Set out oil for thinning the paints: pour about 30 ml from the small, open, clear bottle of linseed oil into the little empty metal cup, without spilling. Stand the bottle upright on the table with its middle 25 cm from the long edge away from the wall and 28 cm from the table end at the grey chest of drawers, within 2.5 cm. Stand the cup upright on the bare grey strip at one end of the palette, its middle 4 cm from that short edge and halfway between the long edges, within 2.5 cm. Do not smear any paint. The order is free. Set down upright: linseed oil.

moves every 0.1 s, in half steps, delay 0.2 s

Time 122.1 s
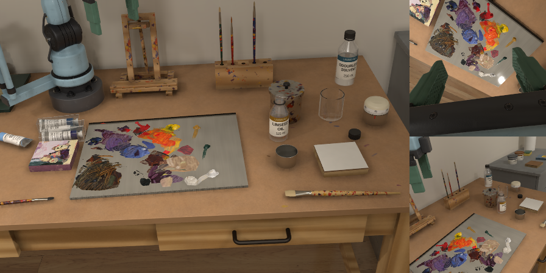C535 R445609518501600499571500571094

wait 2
R504502498501502498500
R508506496503506500500
R515508494504510498500
R522512492504514498500
R531516489505516497500
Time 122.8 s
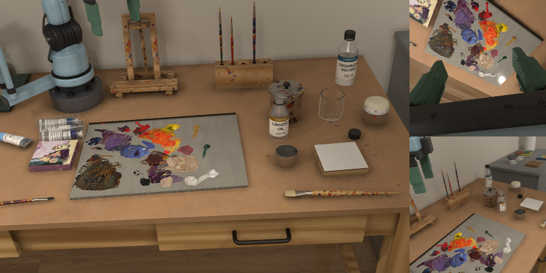C535 R447610517501600501573499568094

R536520487508520496500
R540520485509526495500
R545522482512530494500
R550524481513532493500
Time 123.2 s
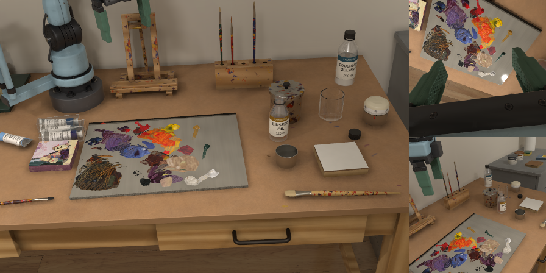C535 R453614514504600505582494557094

R552528480513536493500
R552528480513538493500
R550528481515536491500
R552528483515536491500
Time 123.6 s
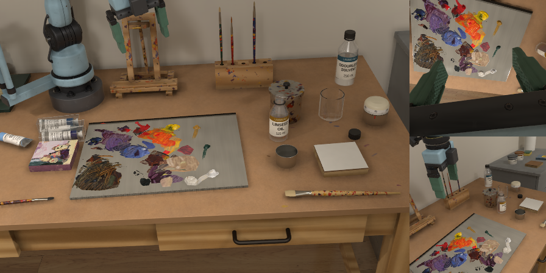C535 R464619511511599513593485535094

R552528483513536493500
R552528483513536493500
R549528483515536491500
R548528482515538491500
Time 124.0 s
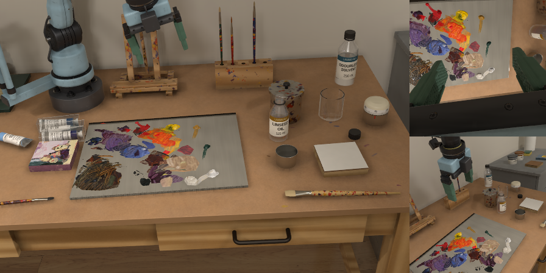C535 R474624507520596519597478509094

R546528480513538493500
R546526480513538493500
R546524480513536493500
R545524482513536493500
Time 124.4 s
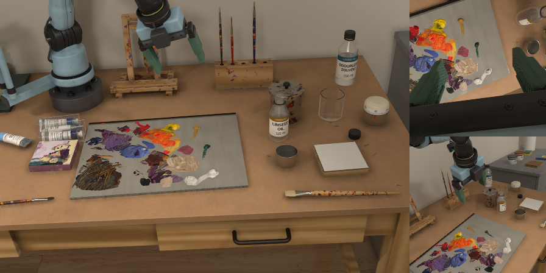C535 R483630503530593521595474481094

R544524483513536493500
R542524485515538491500
R541524487515538491500
R541526487513536493500
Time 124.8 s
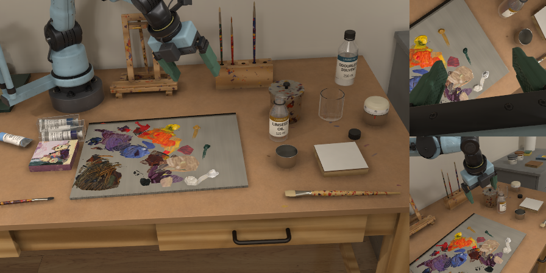C535 R492635500540589521585472456094

R538524487513536493500
R537524486513536493482
R534524486513538493500
R533522488513536493500
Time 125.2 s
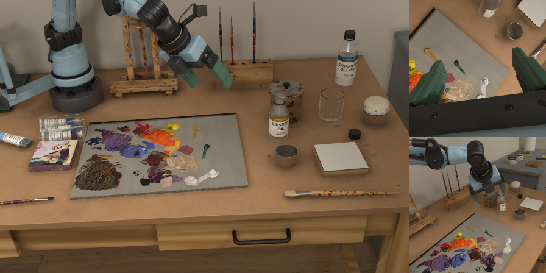C535 R500640497550585518569474433094

R531522486515536491500
R531522486515536491500
R530522488513538493500
R529522490513538493500
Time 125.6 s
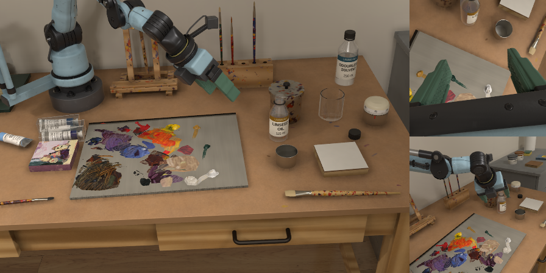C535 R506644494558580513548478415076

R527522488513536493500
R527522488513536493500
R526520490513536493500
R523520490513536493500
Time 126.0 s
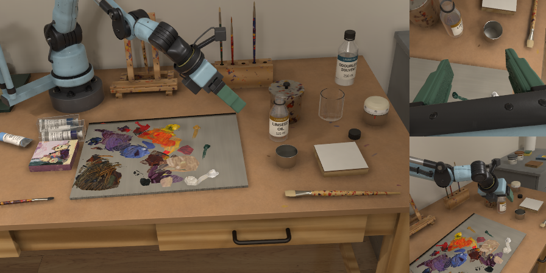C535 R512649492564576504524485404076

R517518491513534493500
R516516492512532494500
R515514494509526495500
R512514494508522496500
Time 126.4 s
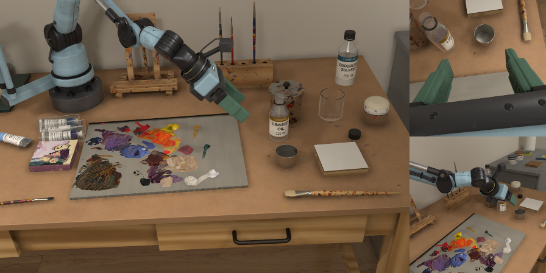C535 R516653490568573495500494400076

R508512496508518496500
R507510498505516497500
R506508499504512498500
R504506498
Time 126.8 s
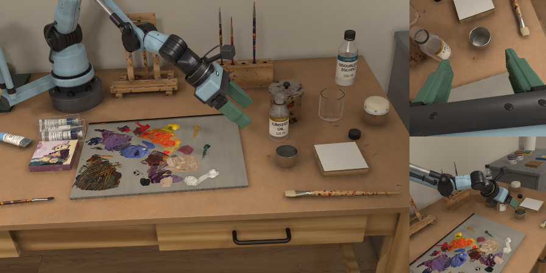C535 R518655489569572490486499401076

hold
R501500498500502500500
R500500500
hold
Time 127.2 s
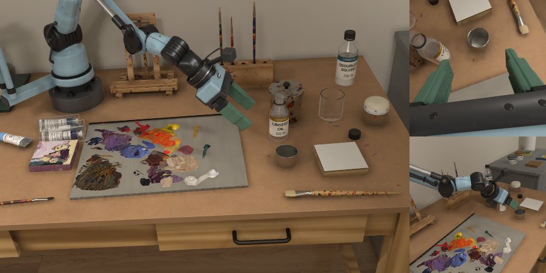C535 R519656489569572488483500401076

hold
R503502500
R506506499
R514514498
R521520496
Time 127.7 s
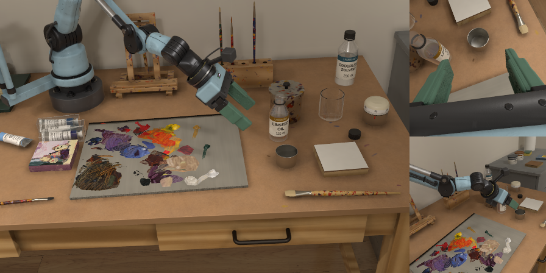C535 R519656489569571488483500402076

R528526494
R531530494
R536538493
R539544493
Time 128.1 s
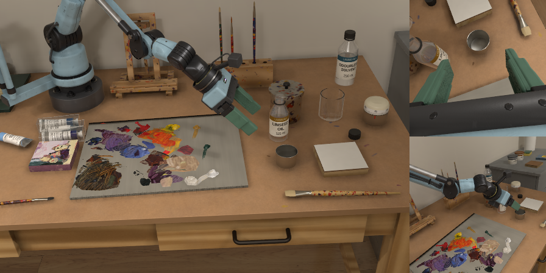C535 R523660488569572488483500402076

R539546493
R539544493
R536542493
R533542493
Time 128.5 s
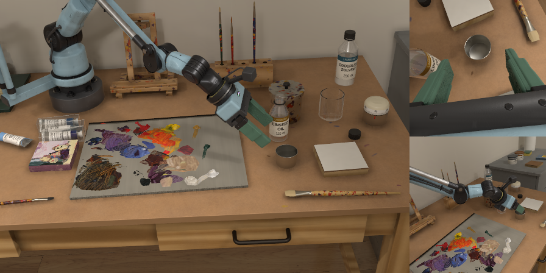C535 R531669487569572488483500402076

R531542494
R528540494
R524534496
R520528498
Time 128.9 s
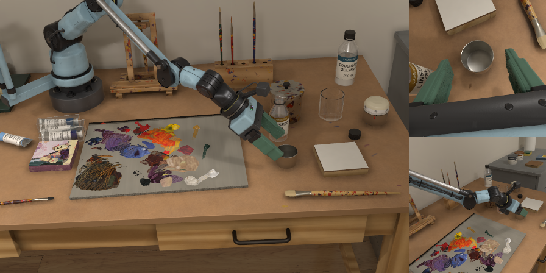C535 R538678485569572488483500402076

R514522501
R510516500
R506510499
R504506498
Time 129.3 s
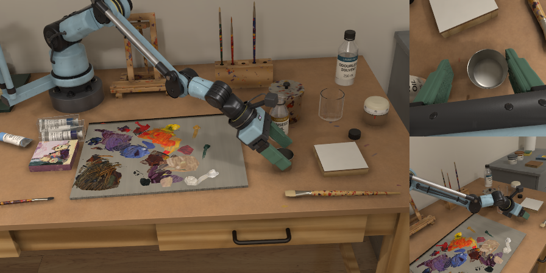C535 R541683485569572488483500402076

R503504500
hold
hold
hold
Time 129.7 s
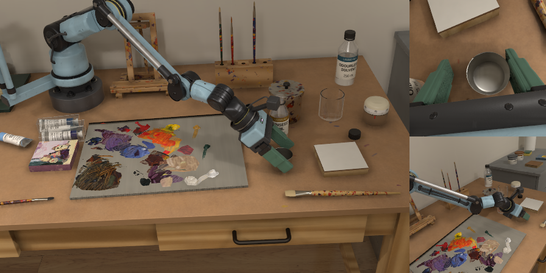C535 R542684485569572488483500402076

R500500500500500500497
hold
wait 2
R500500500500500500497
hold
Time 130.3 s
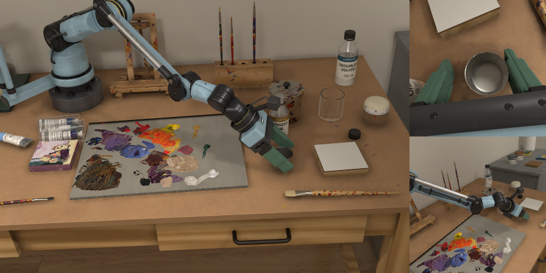C535 R542684485569572488483500402073

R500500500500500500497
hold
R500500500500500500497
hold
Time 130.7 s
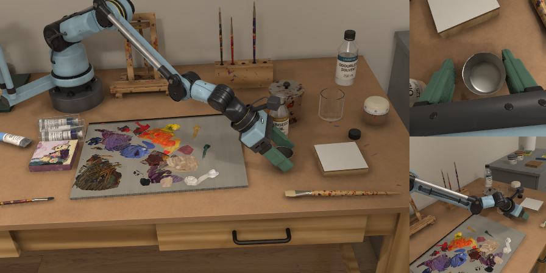C535 R542684485569572488483500402067

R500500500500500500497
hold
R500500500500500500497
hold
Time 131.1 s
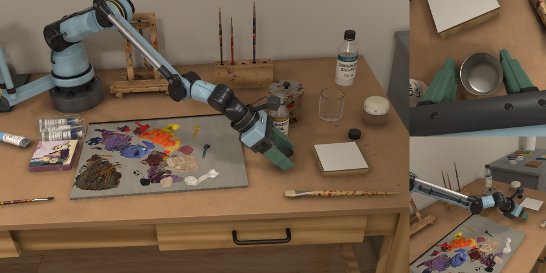C535 R542684485569572488483500402061

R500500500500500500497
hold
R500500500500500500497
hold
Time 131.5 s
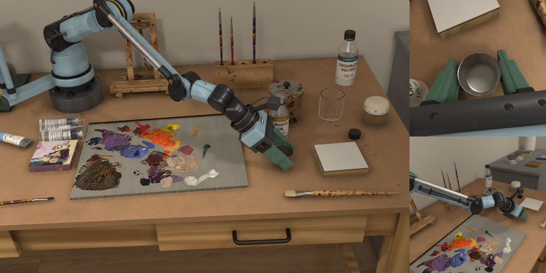C535 R542684485569572488483500402055

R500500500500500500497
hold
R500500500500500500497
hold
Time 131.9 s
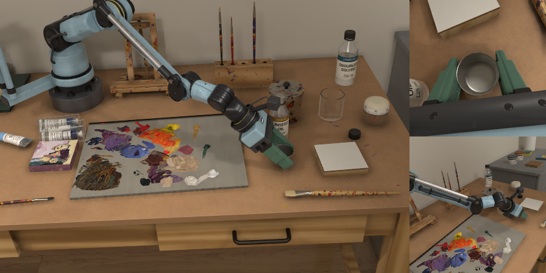C535 R542684485569572488483500402050

R500500500500500500497
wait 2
R500498500
hold
R500494500
R499492502
R496490502
R492488504
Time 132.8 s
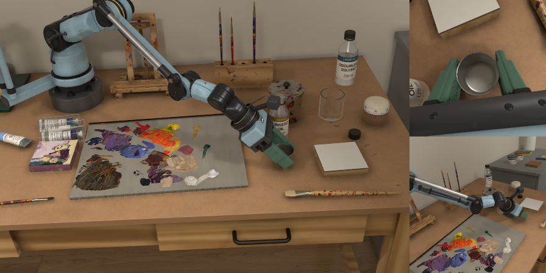C535 R542683485569572488483500402050

R489486504
R485482506
R480482509
R474482513
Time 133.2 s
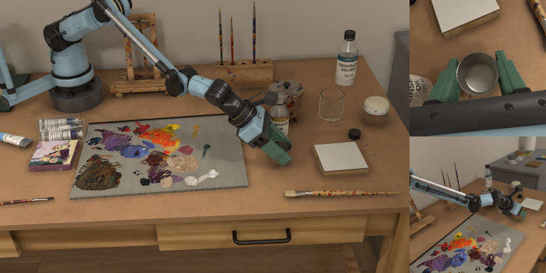C535 R540680486569571488483500402050

R468482515
R461482520
R454486522
R452488526
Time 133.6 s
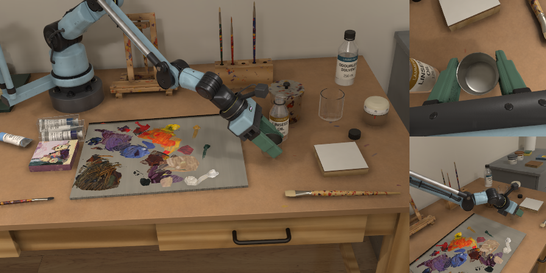C535 R534677489569571488483500402050

R449492526
R448496527
R449500526
R450504524
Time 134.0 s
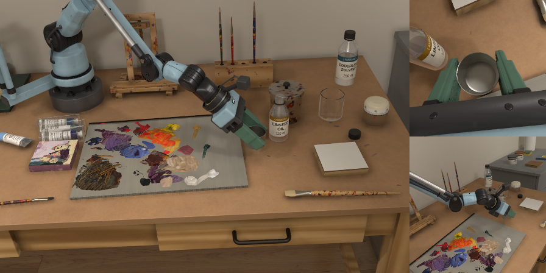C535 R524675494569571488483500402050

R453510521
R458514518
R468514515
R473516515
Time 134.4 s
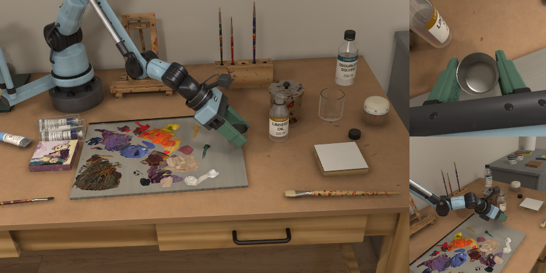C535 R514677498569571488483500402050

R481516511
R487516507
R492516504
R493514502
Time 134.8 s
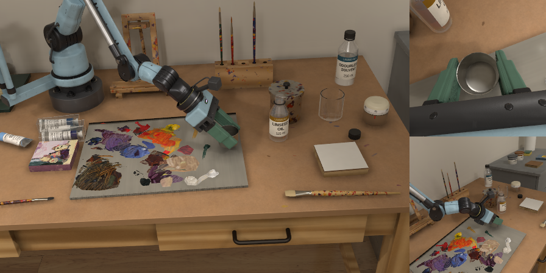C535 R510680501569571488483500402050

R496512502
R499510502
R500508500
hold
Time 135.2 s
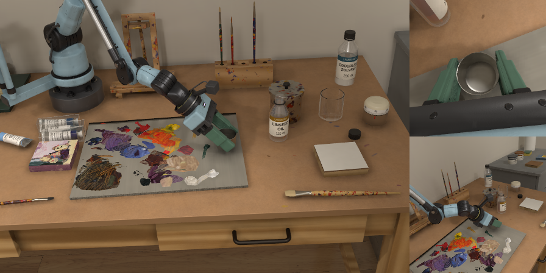C535 R509682501569571488483500402050

hold
R497502500500500500517
hold
hold
R500504500
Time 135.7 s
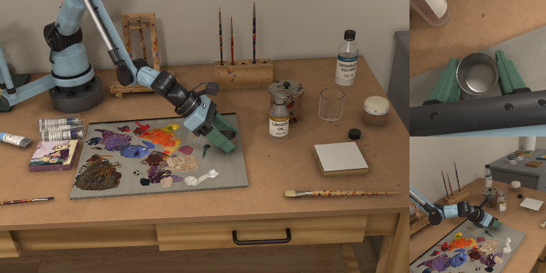C535 R509682501569571488483500402050

hold
hold
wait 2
R500496500
R500494500
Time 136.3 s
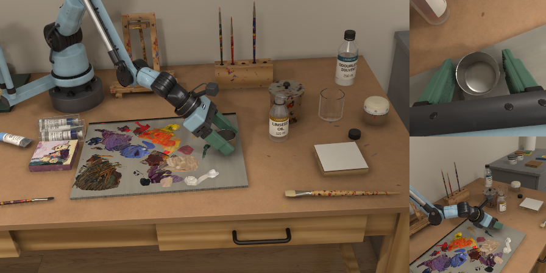C535 R509683501569571488483500402067

R500490500
R498486499
R499480502
R499478502
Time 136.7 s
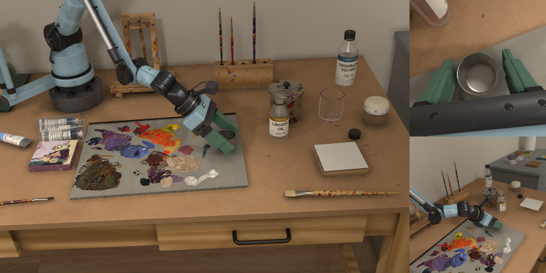C535 R509681501569571488483500402067

R500474503
R500470503
R503466505
R507466508498500496500
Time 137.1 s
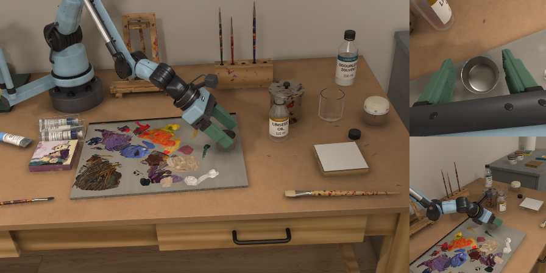C535 R509676501569571488483500402067

R511470511499502492500
R513474513498504486500
R518478516498504483500
R519482521498506480500
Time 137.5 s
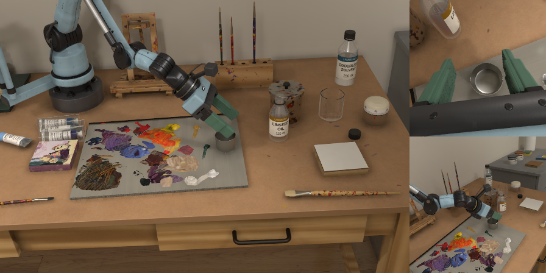C535 R511670503572568487481500402067

R524488524496508479500
R526492525495508478500
R530496526493508477500
R531500525493508477500
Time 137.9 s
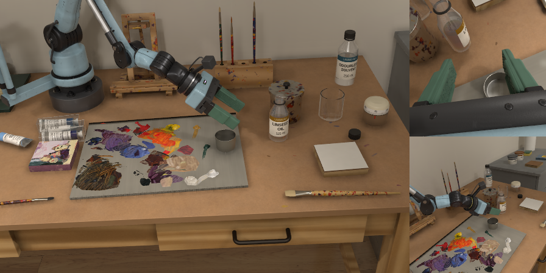C535 R515667508580557481477501403067

R534504524495510478500
R533506523495508481500
R531508522495506483500
R528510517497504488500
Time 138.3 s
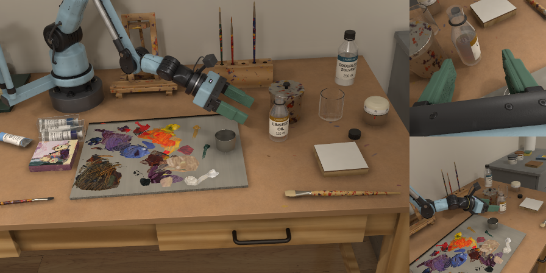C535 R522667513586543474471500404067

R523512510497504490500
R518512506
R513510503498502496500
R512506501
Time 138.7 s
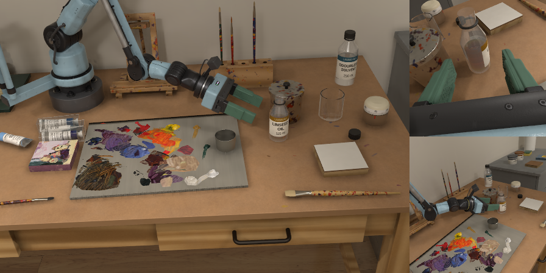C535 R526670515588536471468500405067

R507504501
hold
hold
hold
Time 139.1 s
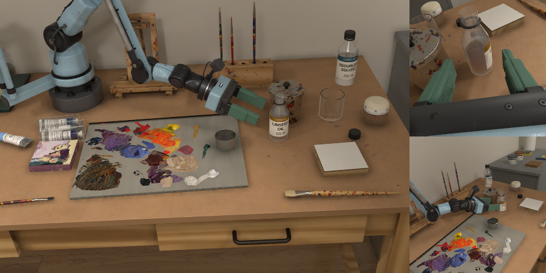C535 R528671515589535470468500405067

R502502497
R505504497
R511506496
R517506495
R523508493
R527510491
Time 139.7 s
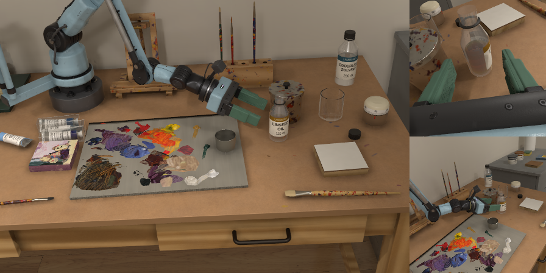C535 R529671515589535470468500405067

R531512489
R536514487
R537512489
R534510489
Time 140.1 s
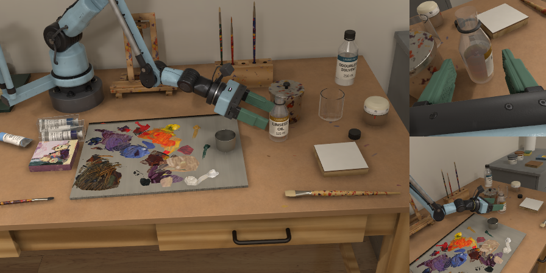C535 R535674513589535470468500405067

R529508490
R525506491
R521504493
R517504495
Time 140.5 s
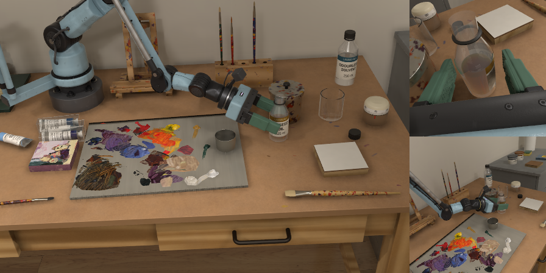C535 R542676510589535470468500405067

R512502497
R507500498
hold
hold
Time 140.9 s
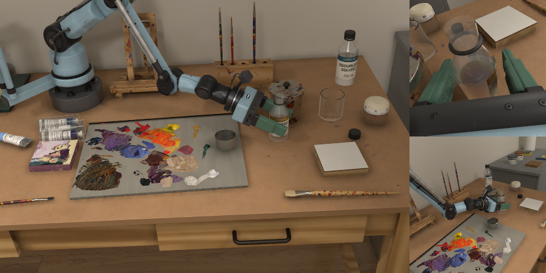C535 R545676510589535470468500405067

hold
R500500500500500500495
hold
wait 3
R500500500500500500495
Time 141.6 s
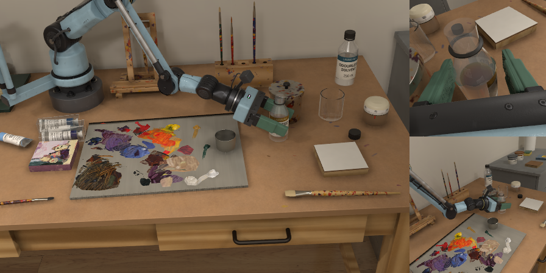C535 R545676509589535470468500405066

hold
R500500500500500500495
hold
R500500500500500500495
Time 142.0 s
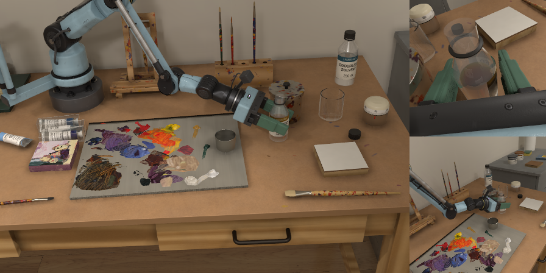C535 R545676509589535470468500405052

hold
R500500500500500500495
hold
hold
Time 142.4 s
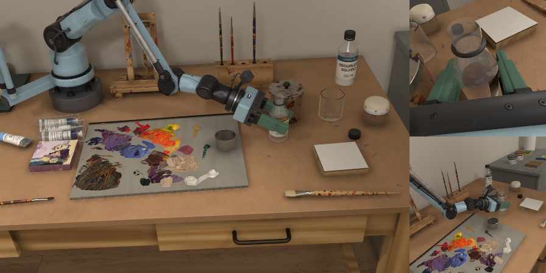C535 R545676509589535470468500405052

hold
hold
R500496500
R500494500
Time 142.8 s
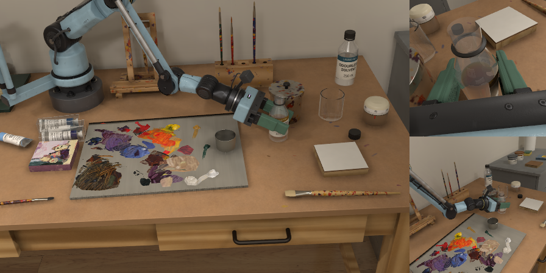C535 R545676509589535470468500405051

R500490500
R499490502
R496486502
R494484501
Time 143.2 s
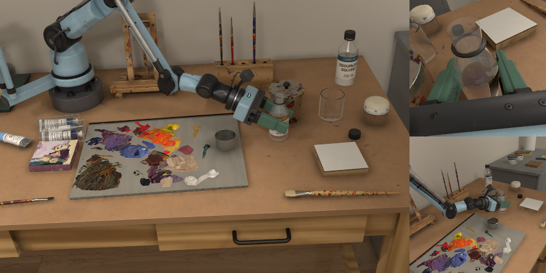C535 R545675509589535470468500405051

R492482501
R490482503
R488480503
R485478503
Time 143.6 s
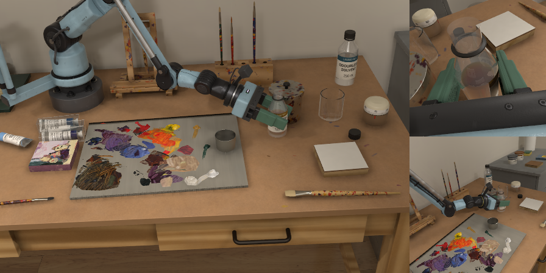C535 R544672510589535470468500405051

R480478502502500504500
R475480503502498507500
R469482504504498511500
R463484504503500512500
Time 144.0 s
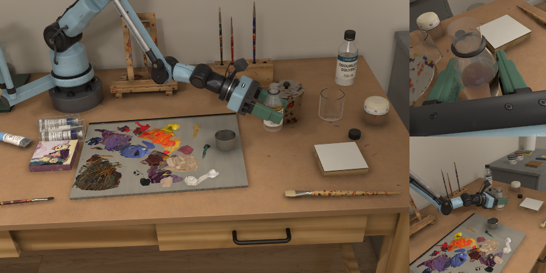C535 R540668510588537471468501405051

R461486505504500514500
R458488505506500515500
R455490505505500517500
R452492503505500517500
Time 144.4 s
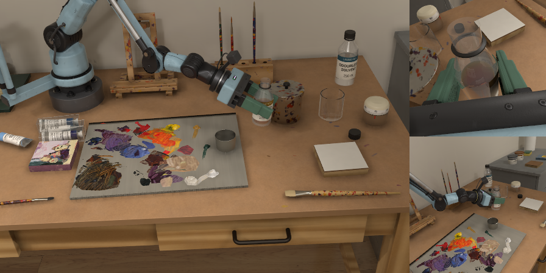C535 R533665511585545472469501405051

R450494502506500518500
R450494499506498518500
R450498499505498519500
R450502496505500519500
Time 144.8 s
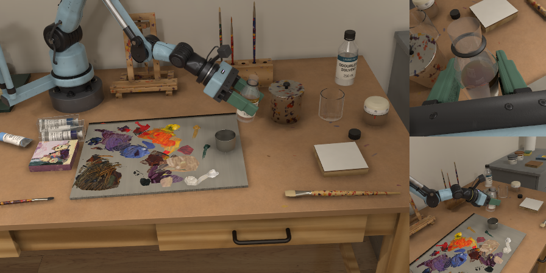C535 R523663512579556474469501405051

R451504497507500521500
R452506496507500521500
R455506495507500521500
R457508494507500521500
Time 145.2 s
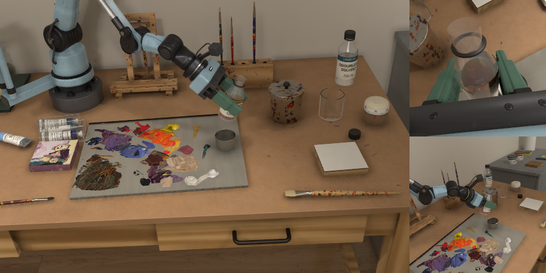C535 R513663511571567478469501405051

R458512492507500521500
R458514492507500521500
R462514493507500523500
R463516491507500523500
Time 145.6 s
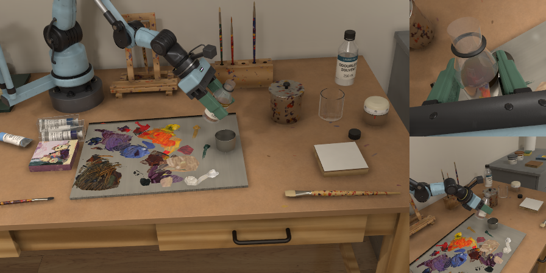C535 R505665510561577481469501405051

R468518492507498523500
R469518494507498523500
R471518492507500523500
R473518492507500523500
